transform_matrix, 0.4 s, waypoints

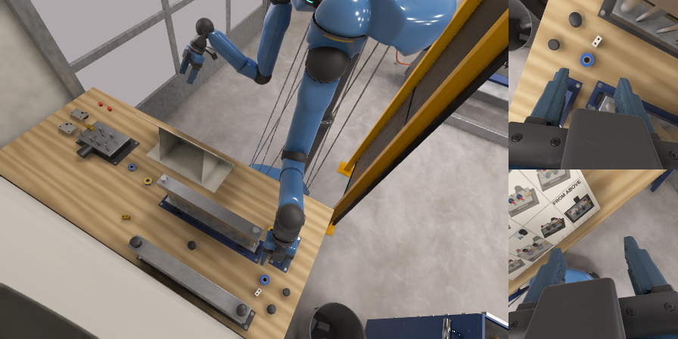R 461 -254 1133, 47 17 -87, 33 -94 0, 70. L 273 612 1052, 16 30 -94, 89 -45 0, 56. Base. Camera 447 753 1884, -20 -51 -84, -97 23 9
right matrix: 0.816 0.332 0.473 0.461 0.287 -0.943 0.166 -0.254 0.501 0.000 -0.865 1.133; gripper: 0.070
left matrix: 0.424 0.892 0.158 0.273 0.838 -0.453 0.305 0.612 0.343 0.003 -0.939 1.052; gripper: 0.056
base: 0.000 0.000 0.000

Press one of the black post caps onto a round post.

right matrix: 0.817 0.332 0.472 0.462 0.287 -0.943 0.167 -0.254 0.501 -0.001 -0.866 1.133
left matrix: 0.424 0.892 0.158 0.269 0.838 -0.453 0.305 0.700 0.343 0.003 -0.939 0.941; gripper: 0.052
